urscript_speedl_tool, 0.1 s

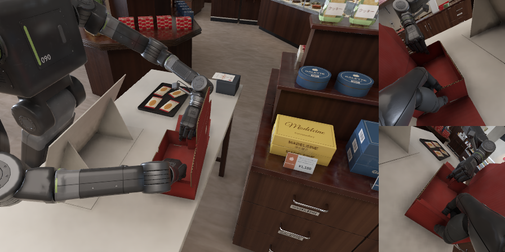R -59 617 477, 5 99 9, 21 -10 97, 1, tips 16 33 124, 18 50 120, 7 47 61, -10 43 56, -22 42 51. L -28 622 708, -25 97 -5, 19 10 98, 0, tips 14 -40 124, 16 -53 126, 6 -45 63, -10 -41 69, -20 -39 59. Base. Camera 1470, 0 62 78, 100 -1 0

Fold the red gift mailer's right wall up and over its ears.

speedl(in_tool([-0.029, 0.020, -0.130, 0.00, -0.16, -0.03]), a=5) # right
rq_move(255) # right
set_thumb([0.000, 0.000, 0.000]) # right
set_index([0.000, 0.000, 0.000]) # right
set_middle([0.000, 0.000, 0.000]) # right
set_ring([0.000, 0.000, 0.000]) # right
set_little([0.000, 0.000, 0.000]) # right
speedl(in_tool([-0.015, -0.012, -0.038, 0.06, -0.11, 0.00]), a=5) # left
rq_move(255) # left
set_thumb([0.000, 0.000, 0.000]) # left
set_index([0.000, 0.000, 0.000]) # left
set_middle([0.000, 0.000, 0.000]) # left
set_ring([0.000, 0.000, 0.000]) # left
set_little([0.000, 0.000, 0.000]) # left
set_base([0.000, 0.000, 0.00])
